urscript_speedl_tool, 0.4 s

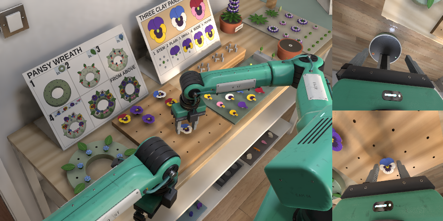R 113 970 848, -1 100 -1, 93 1 37, 53. L 9 787 420, 1 100 -1, 53 0 85, 110. Base. Camera 1019, 3 72 69, 100 -4 0

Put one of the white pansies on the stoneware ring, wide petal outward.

speedl(in_tool([-0.001, 0.000, 0.001, -0.01, 0.01, 0.00]), a=5) # right
rq_move(176) # right
speedl(in_tool([0.000, 0.000, 0.000, 0.00, 0.00, 0.00]), a=5) # left
rq_move(0) # left
set_base([0.000, 0.000, 0.000])
